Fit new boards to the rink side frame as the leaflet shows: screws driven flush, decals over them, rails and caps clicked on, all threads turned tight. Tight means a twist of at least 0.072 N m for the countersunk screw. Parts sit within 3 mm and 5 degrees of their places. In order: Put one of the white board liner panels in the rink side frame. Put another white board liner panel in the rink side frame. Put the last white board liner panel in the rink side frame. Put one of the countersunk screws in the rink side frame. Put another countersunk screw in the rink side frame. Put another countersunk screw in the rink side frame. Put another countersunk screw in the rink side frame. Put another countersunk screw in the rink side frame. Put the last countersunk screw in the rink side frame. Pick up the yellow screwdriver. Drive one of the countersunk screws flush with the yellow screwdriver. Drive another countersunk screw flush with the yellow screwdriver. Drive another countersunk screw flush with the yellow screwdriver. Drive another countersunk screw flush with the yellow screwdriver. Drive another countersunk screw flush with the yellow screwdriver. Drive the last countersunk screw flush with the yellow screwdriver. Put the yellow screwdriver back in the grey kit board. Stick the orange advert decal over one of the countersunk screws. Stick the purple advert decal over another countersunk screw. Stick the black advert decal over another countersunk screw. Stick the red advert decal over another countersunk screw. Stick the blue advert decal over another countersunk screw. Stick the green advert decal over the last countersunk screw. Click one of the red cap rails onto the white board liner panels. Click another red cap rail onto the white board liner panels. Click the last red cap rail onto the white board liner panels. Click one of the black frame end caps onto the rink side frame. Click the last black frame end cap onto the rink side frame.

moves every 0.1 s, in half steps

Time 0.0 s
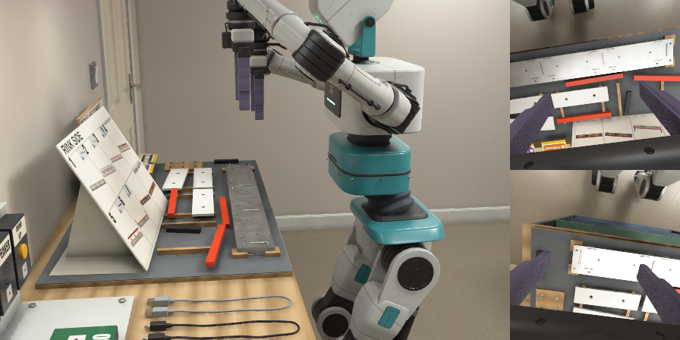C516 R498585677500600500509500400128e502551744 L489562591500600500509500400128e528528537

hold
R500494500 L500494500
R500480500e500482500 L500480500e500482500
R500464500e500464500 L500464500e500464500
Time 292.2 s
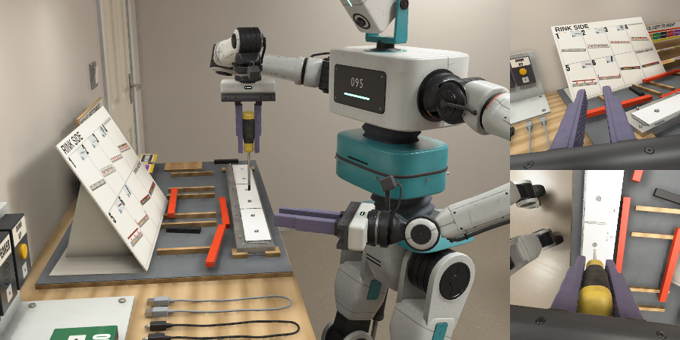C516 R492592597500600500400500496029e476542668 L507602511406500534534500594024e636567479

R502498497500490500500
R501500498
hold
hold
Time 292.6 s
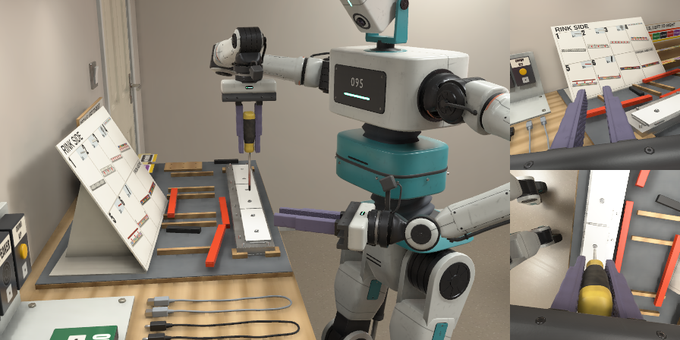C516 R492592596500600500400500491029e476542667 L507602511406500534534500594024e636567479

R499516502500496500500
R499530502500492500500
R500530500500492500500
R500522500
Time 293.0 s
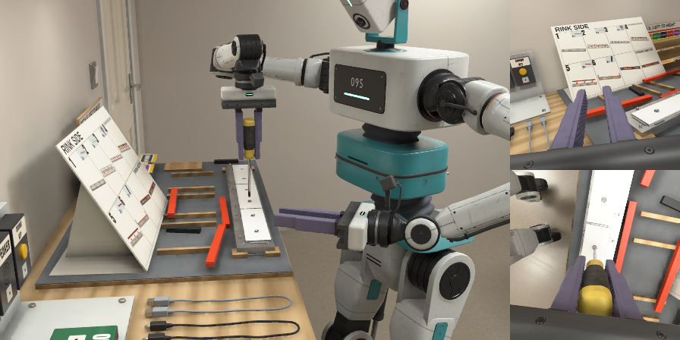C516 R492597596500600500401500487029e476545668 L507602511406500534534500594024e636567479

R500516500500498500500
R500514500500506500500
R500508500500538500500
R497508500500574500500
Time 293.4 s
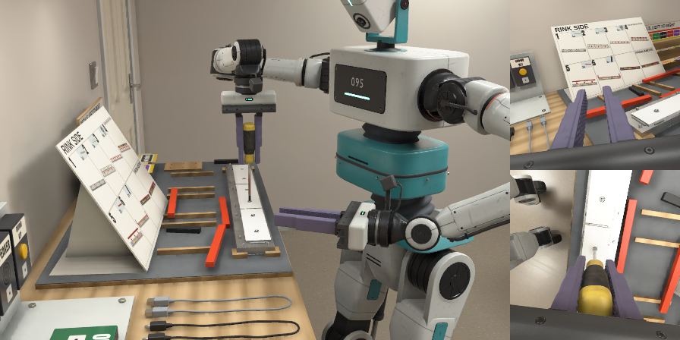C516 R492599596500600500400500498029e476546668 L507602511406500534534500594024e636567479

R496506502500590500500
R496506502500592500500e502488507
R496506502500594500500
R496506502500594500500
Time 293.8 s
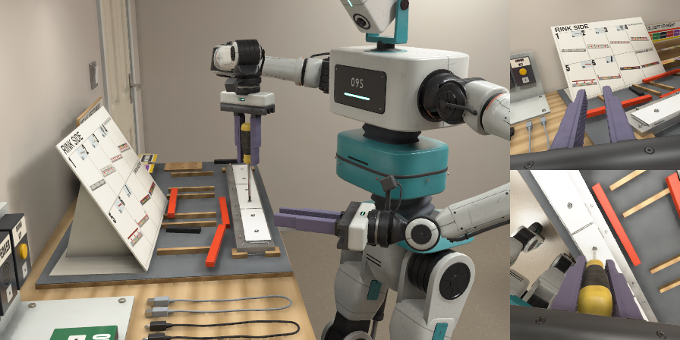C516 R492600597500600500421500561029e476544669 L507602511406500534534500594024e636567479

R498506503500594500500
R498506503500594500500
R498506503502594501500
R499506504502594501500
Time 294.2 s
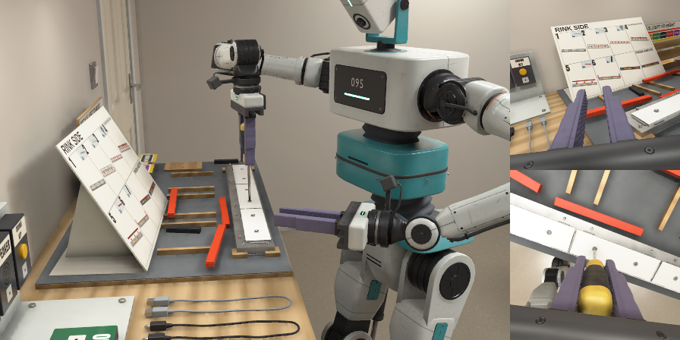C516 R491600597500600500470500595029e476542670 L507602511406500534534500594024e636567479

R499506504500594500500e504484508
R499506504500594500500
R499506504500594500500
R502506504502588501500
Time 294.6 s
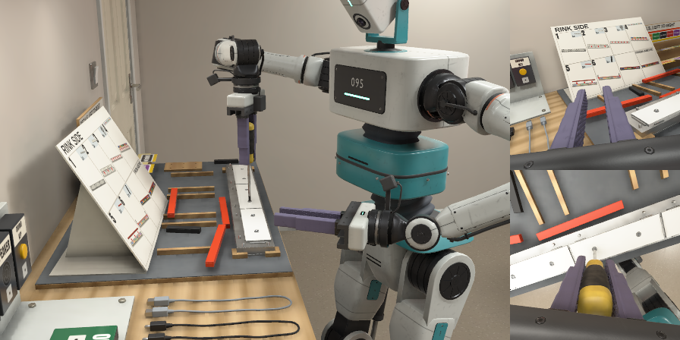C516 R491600598500600499547500589029e477539672 L507602511406500534534500594024e636567479

R500506503502556501500
hold
hold
hold
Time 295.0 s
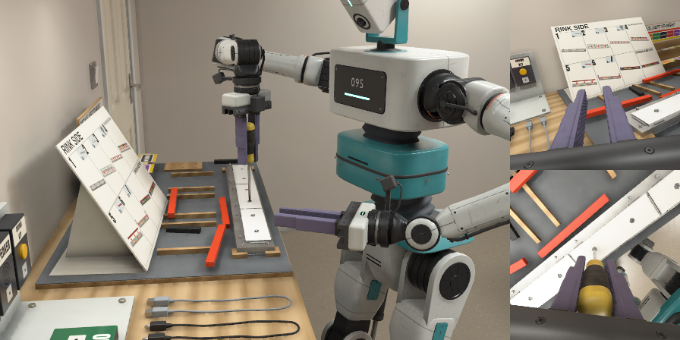C516 R492600598500600500567500575029e477539672 L507602511406500534534500594024e636567479

R499498502500490500500
R499492502500474500500
R498492499502442501500
R498496496502412501500
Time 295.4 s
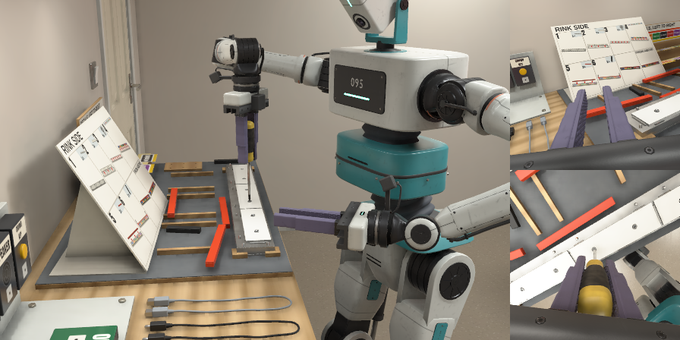C516 R491599598500600500548500588029e477539671 L507602511406500534534500594024e636567479

R499500494500398500500
R501500496500396500500
R500498497500396500500
R501500496500396500500e498506496
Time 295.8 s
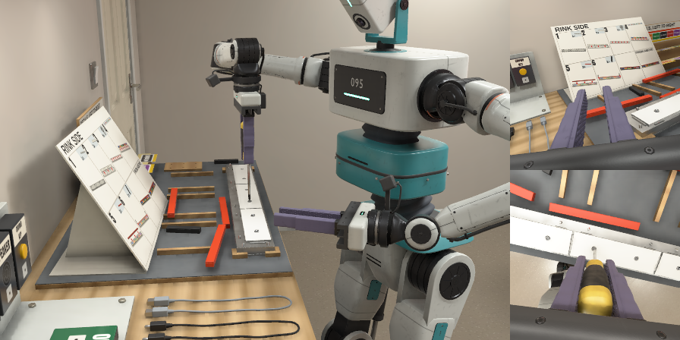C516 R491599597500600500473500596029e476542670 L507602511406500534534500594024e636567479

R501500496500396500500
R502500497500396500500
R504500498500396500500
R504500498500396500500
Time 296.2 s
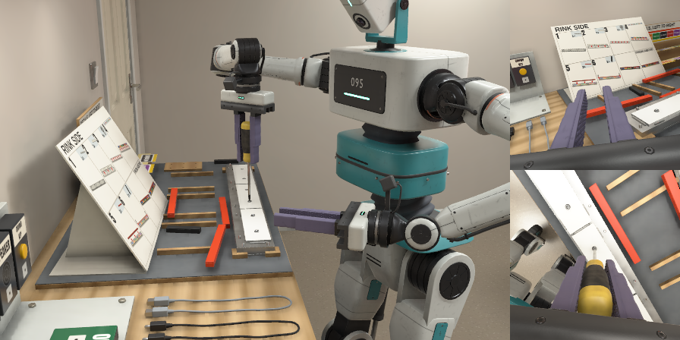C516 R492599597500600500413500549029e476544669 L507602511406500534534500594024e636567479

R504500498500396500500
R504500501500396500500
R504500501500396500500
R504500501501396498500e499504502
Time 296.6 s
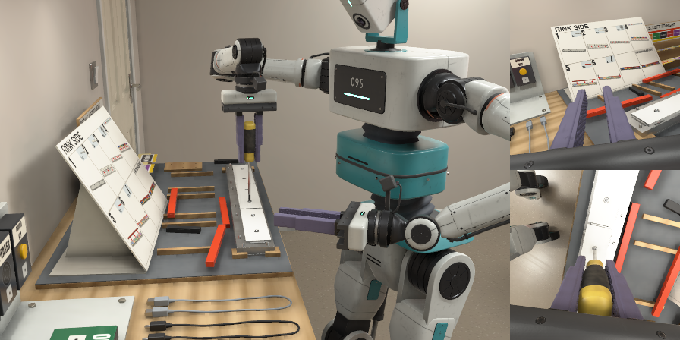C516 R493599596500600500404500473029e475547668 L507602511406500534534500594024e636567479

R503500502501394498500
R503498502500396500500e502488504
R503500502500396500500
R502498504500396500500e500500503
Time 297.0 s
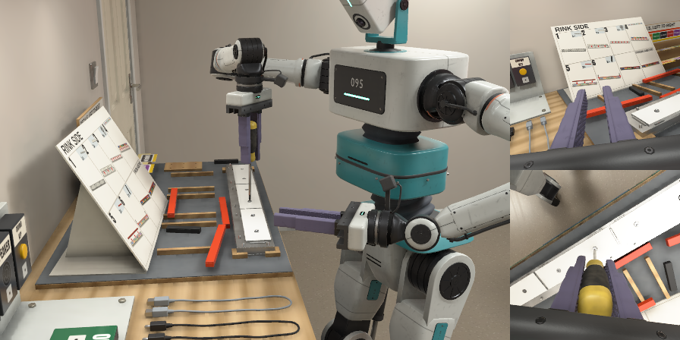C516 R493599597500600500451500413029e476546668 L507602511406500534534500594024e636567479

R502500504500396500500
R499500504500396500500
R499500504500396500500e502498501
R498498503500396500500e502484507
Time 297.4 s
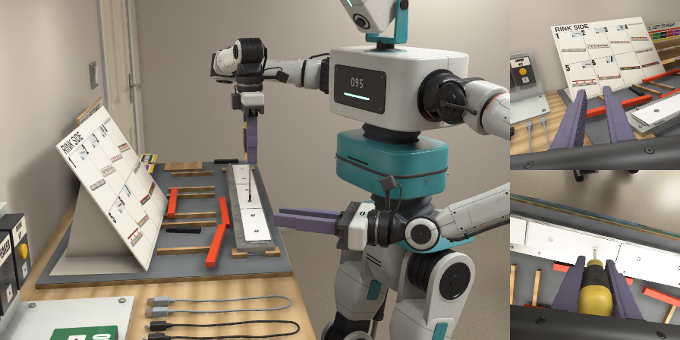C516 R493599598500600500527500404029e476547669 L507602511406500534534500594024e636567479

R498498503500396500500
R498502503500402500500e500502503
R499506502500438500500
R500508500500486500500
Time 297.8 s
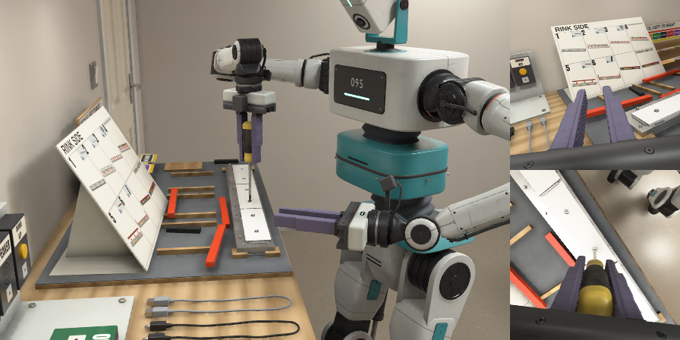C516 R493599598501600500580499440029e476547670 L507602511406500534534500594024e636567479

R501508498502542501500
R503506500500584500500
R502506497500604500500
R502506497500608500500e501486498
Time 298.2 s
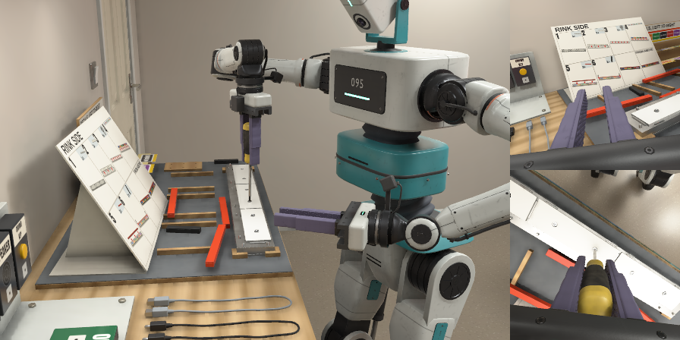C516 R493600598500600500541500409029e476546670 L507602511406500534534500594024e636567479

R501506496501608498500
R500506497498608499500
R500506497498608499500
R498506496500608500500
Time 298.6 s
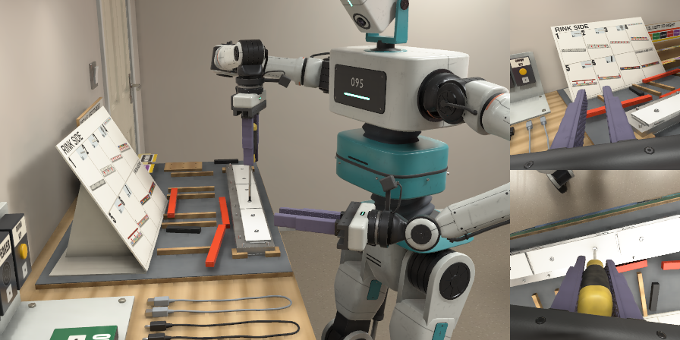C516 R493600597500600500463500407029e476543669 L507602511406500534534500594024e636567479

R498506496500608500500e501490498
R497506498500608500500
R496506499498608499500
R496506499498608499500e504486505
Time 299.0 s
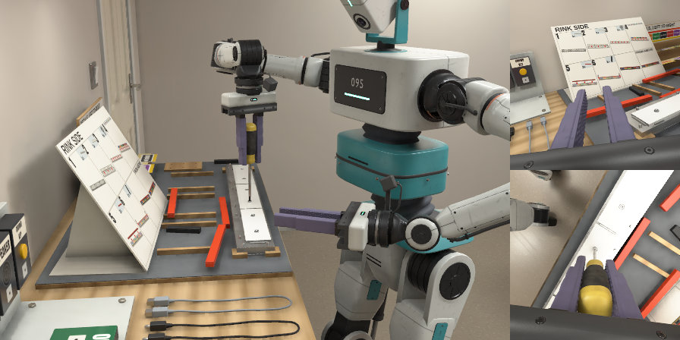C516 R493600596500600500407500462029e476541669 L507602511406500534534500594024e636567479

R496506499500608500500
R496506499500608500500
R496506502500608500500
R496506502500608500500
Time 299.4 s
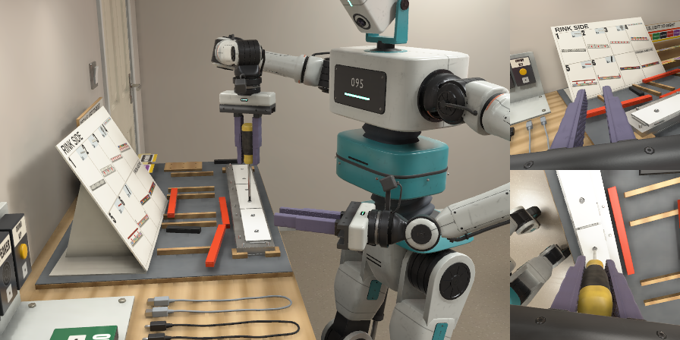C516 R492600596500600500408500540029e477538670 L507602511406500534534500594024e636567479

R496506502500608500500
R498506503500608500500e505484504
R498506503500608500500
R499506504500608500500
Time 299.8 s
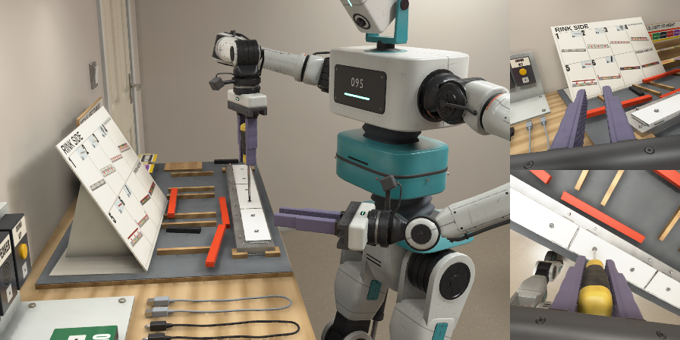C516 R491600597500600500465500594029e478535671 L507602511406500534534500594024e636567479

R499506504500608500500
R499506504500608500500
R501506506502608501500e505482504
R502506504502602501500
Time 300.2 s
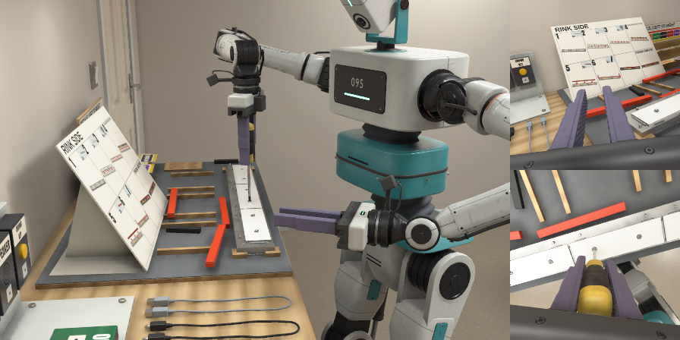C516 R491600598500600500543500590029e479533672 L507602511406500534534500594024e636567479

R500506503502564501500
hold
R499506502500504500500
hold
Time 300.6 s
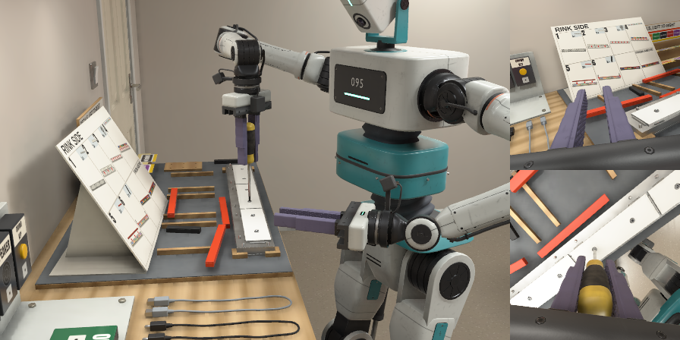C516 R492600598500600500566500575029e479531672 L507602511406500534534500594024e636567479

hold
R499498502502490501500
R498492499502474501500
R498492499502442501500
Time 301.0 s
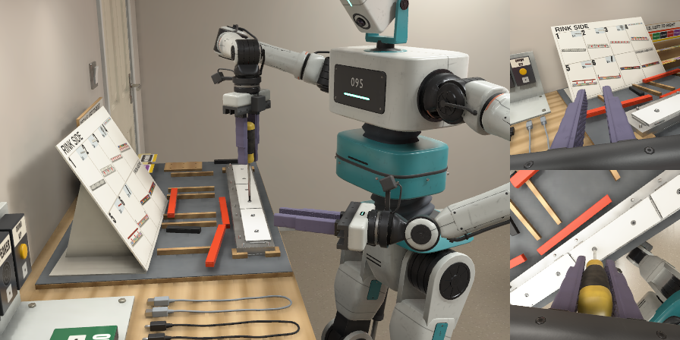C516 R492599598500600500562500578029e479531672 L507602511406500534534500594024e636567479

R500496497500412500500
R498500496500398500500
R498500496500396500500e496512495
R501500496500396500500
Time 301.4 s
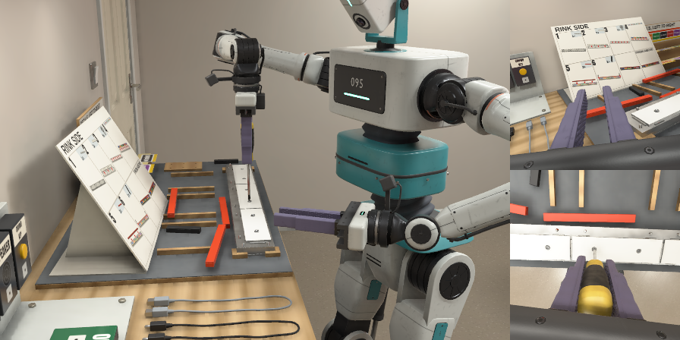C516 R491599597500600500502500600029e478534671 L507602511406500534534500594024e636567479

R502500497500396500500
R502500497500396500500
R502500497500396500500e498508496
R502500497500396500500
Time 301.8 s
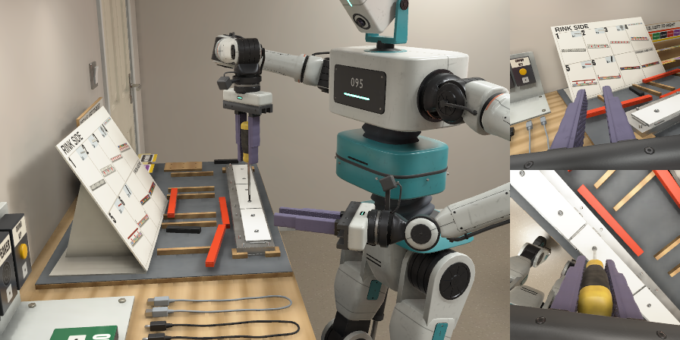C516 R492599597500600500424500565029e477537670 L507602511406500534534500594024e636567479

R504498498500396500500
R503500500500396500500
R503500500500396500500
R504500501500396500500e498510496
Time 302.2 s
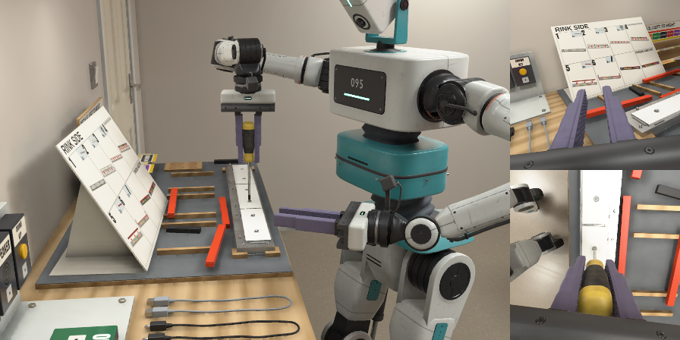C516 R492599596500600500400500492029e477540670 L507602511406500534534500594024e636567479

R504500501500396500500
R503500502500396500500
R503500502500396500500
R503500502502396501500e498506499
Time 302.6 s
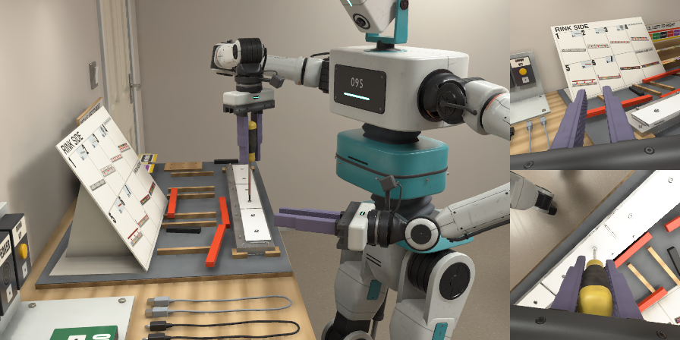C516 R493599597500600499435499424029e476543669 L507602511406500534534500594024e636567479

R502500504502396501500
R502498504500394500500
R499500504501396498500
R499500504502396501500
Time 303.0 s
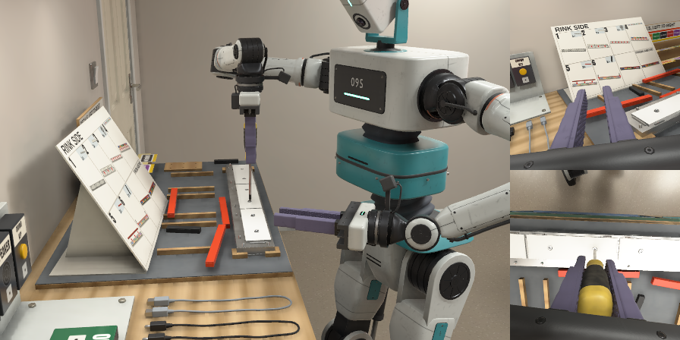C516 R494599597500600499498499400029e476545670 L507602511406500534534500594024e636567479

R498500503500396500500e500506500
R498500503500396500500
R498500503500402500500
R499506502500438500500
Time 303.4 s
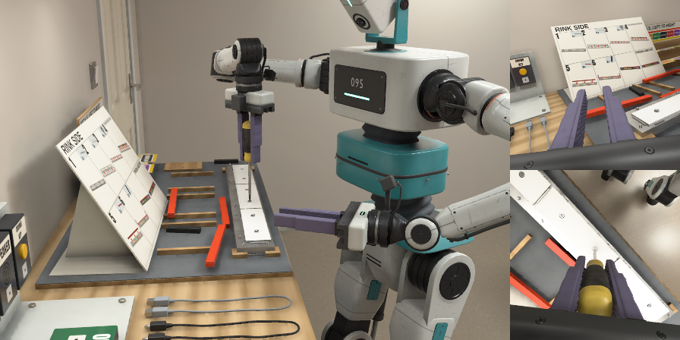C516 R493599598500600500575500434029e476548670 L507602511406500534534500594024e636567479

R500510500500486500500
R503508500502542501500
R504504498502584501500
R502506497500604500500e500488503
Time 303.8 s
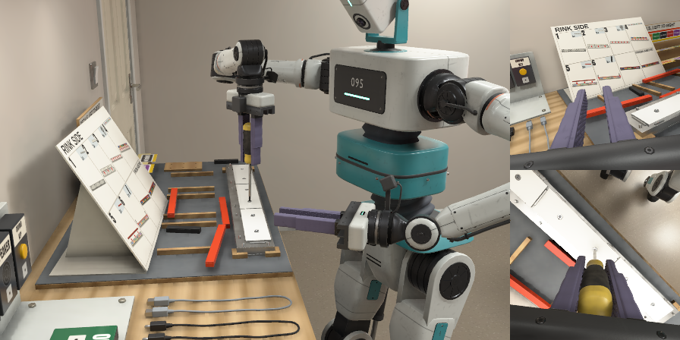C516 R493600598500600500566500425029e476548669 L507602511406500534534500594024e636567479

R501506498500608497500
R500506497500608497500
R501506496500608500500
R501506496500608500500
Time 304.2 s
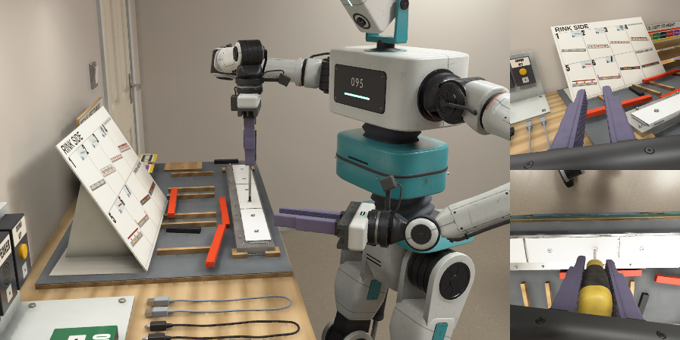C516 R493600597500600500482500402029e476545669 L507602511406500534534500594024e636567479

R498506496500610500500e502486501
R497506498498610499500
R497506498500608500500
R497506498500608500500
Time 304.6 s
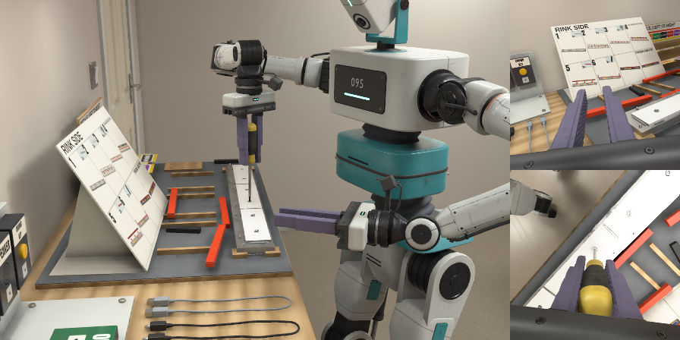C516 R493600597500600500417500444029e476543669 L507602511406500534534500594024e636567479

R496506499500608500500
R496506499500608500500e502486507
R494506501500608500500
R496506502500608500500
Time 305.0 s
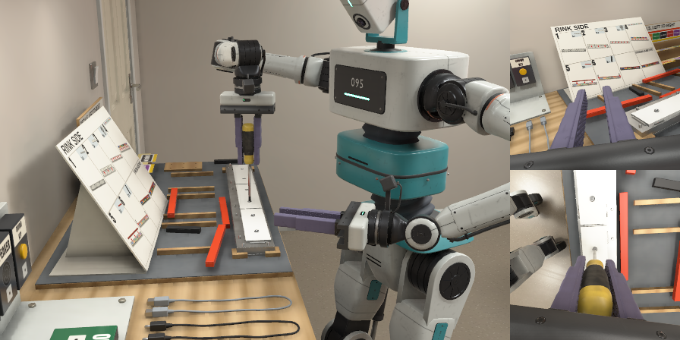C516 R492600596500600500402500521029e477540670 L507602511406500534534500594024e636567479

R496506502500610500500
R496506502500610500500
R498506503500608500500
R498506503500608500500e505484504
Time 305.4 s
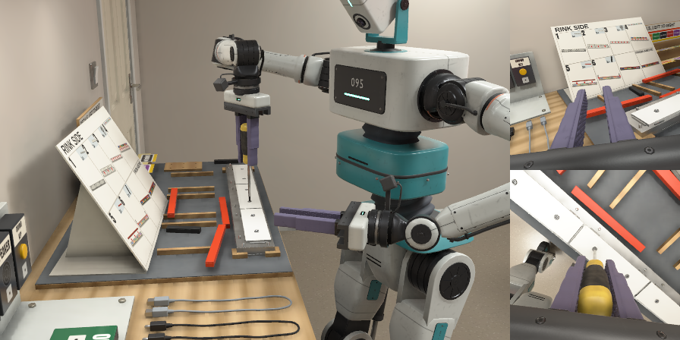C516 R491600597500600500439500579029e477538671 L507602511406500534534500594024e636567479

R499506504502608501500
R499506504502608501500
R499506504500608500500
R501506506500610500500
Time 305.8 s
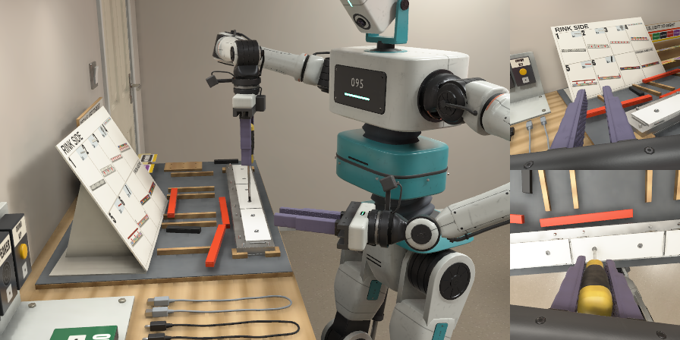C516 R491600598500600500524500597029e478535672 L507602511406500534534500594024e636567479

R501506506500602500500e505486504
R500506503502564501500
R499506502502524501500
hold
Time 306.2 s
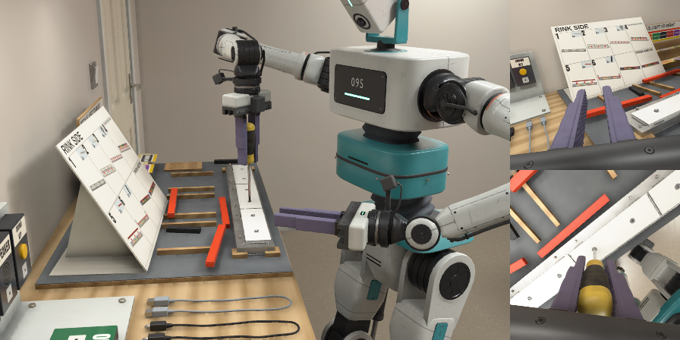C516 R492600598500600500566500575029e479533672 L507602511406500534534500594024e636567479

R499506502
R499504502500500500500
R499498502500490500500
R500492500502474501500
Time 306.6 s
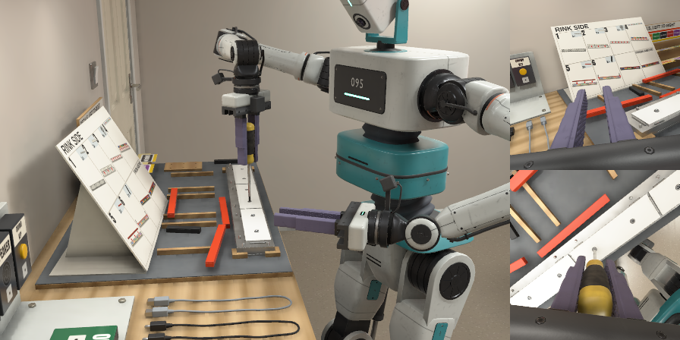C516 R492600598500600499566500575029e479533673 L507602511406500534534500594024e636567479

R498492499502442501500
R498496496502412501500
R498500496500400500500
R501500496500396500500e497508498
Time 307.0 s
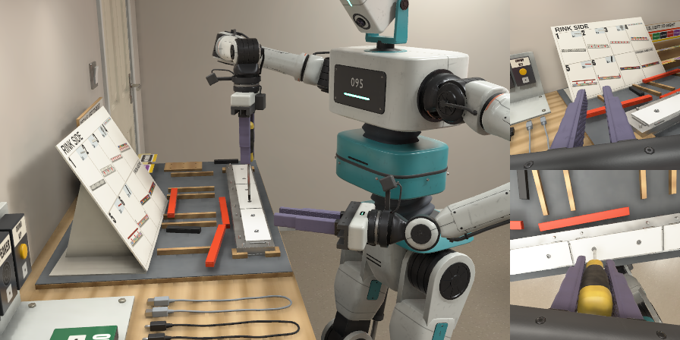C516 R491599598500600500512500599029e478535671 L507602511406500534534500594024e636567479

R501500496500396500500
R501500496500396500500
R502500497500396500500
R502500497500396500500
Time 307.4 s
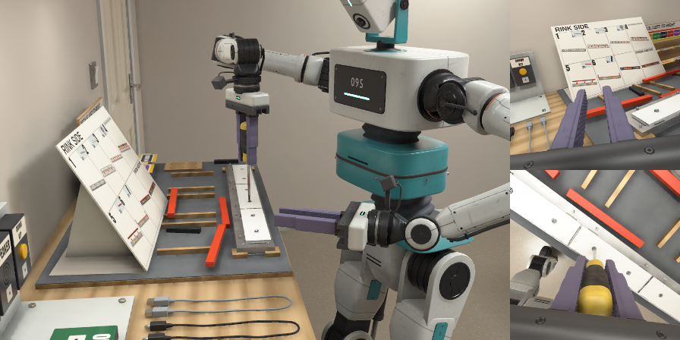C516 R491599597500600500438500579029e477538670 L507602511406500534534500594024e636567479

R504500498500396500500
R503498500500396500500e498508499
R503500500500396500500
R504500498500396500500
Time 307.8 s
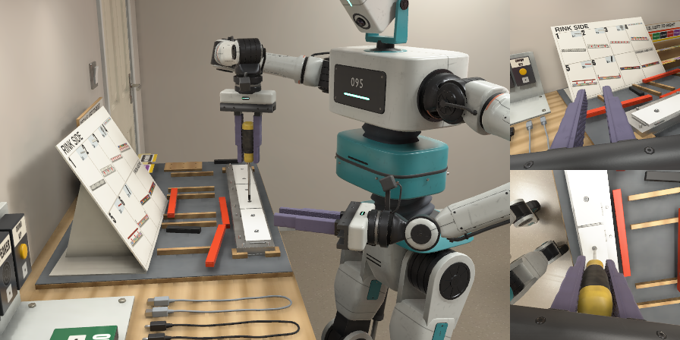C516 R492599596500600500401500512029e477540670 L507602511406500534534500594024e636567479

R506500499500396500500
R504500501501396498500
R503500502501396498500e499506502
R503500502500396500500
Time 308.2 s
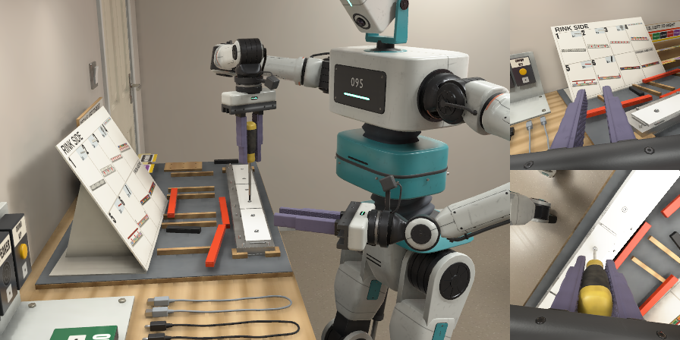C516 R493599597500600500421500438029e476543669 L507602511406500534534500594024e636567479

R502498504500396500500
R502500504500396500500
R500500503500396500500
R500500503500394500500
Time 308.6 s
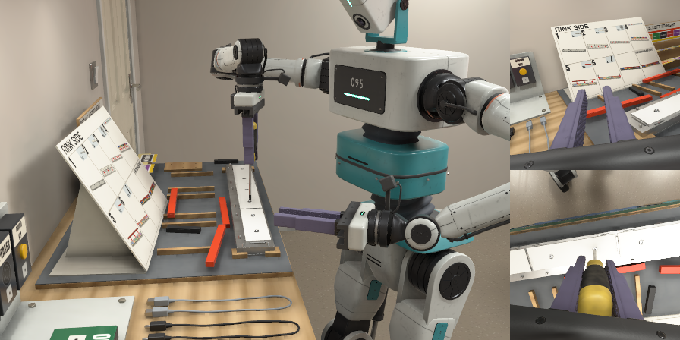C516 R493599597500600500488500401029e476546669 L507602511406500534534500594024e636567479

R499500504502394501500e499506502
R499500504502396501500
R498500503500396500500
R498500503500404500500e502488507
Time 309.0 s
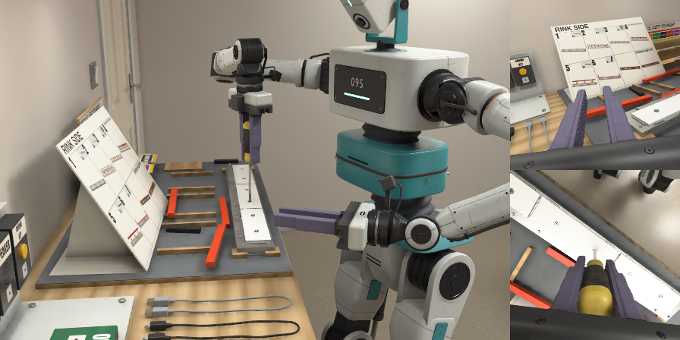C516 R493599598500600500554500416029e476548669 L507602511406500534534500594024e636567479

R498504503500440500500
R500508500500486500500
R501510498500540500500e500496503
R503506500500584500500e502488501
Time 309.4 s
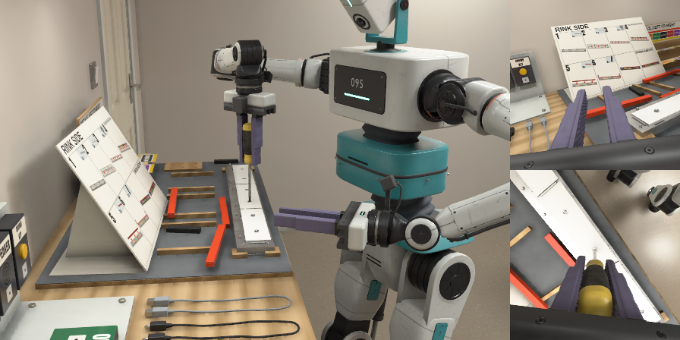C516 R493600598500600500577500436029e476546670 L507602511406500534534500594024e636567479

R502506497500604500500
R502506497501608498500
R501506496501608498500
R500506497500608500500e502488501
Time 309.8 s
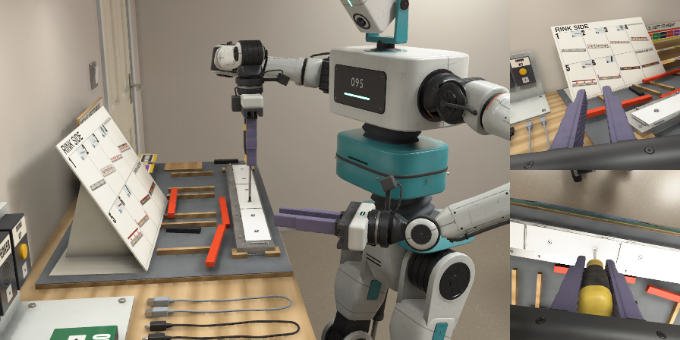C516 R493600597500600500502500400029e476544670 L507602511406500534534500594024e636567479

R500506497500608500500
R498506496500608500500
R497506498500608500500
R497506498498610499500e504484505
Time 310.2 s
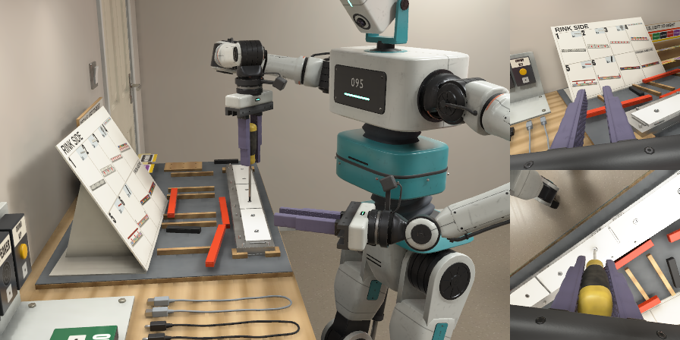C516 R493600597500600500430500429029e476541669 L507602511406500534534500594024e636567479

R496506499500610500500
R496506499500608500500
R496506499500608500500
R497506500500608500500
